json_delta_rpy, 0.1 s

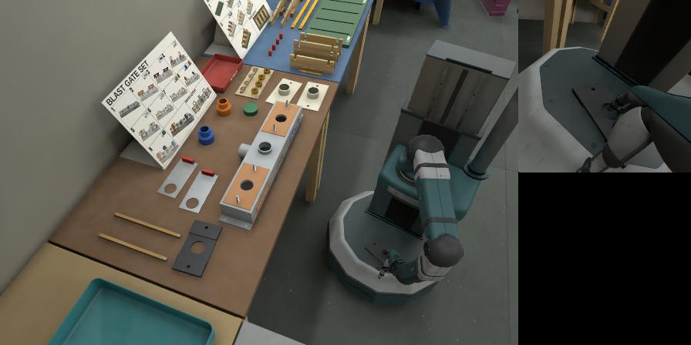R 186 42 273, 5 -26 -96, -98 -19 0, 72, tips 15 -12 123, 15 106 123, 6 44 74. Base. Camera 1034 59 1801, -50 -39 -78, -57 82 -4

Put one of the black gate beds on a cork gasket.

{"arm": {"position": {"x": -0.5, "y": -3.6, "z": 0.1}, "rotation": {"roll": -0.4, "pitch": 0.2, "yaw": -1.3}}}
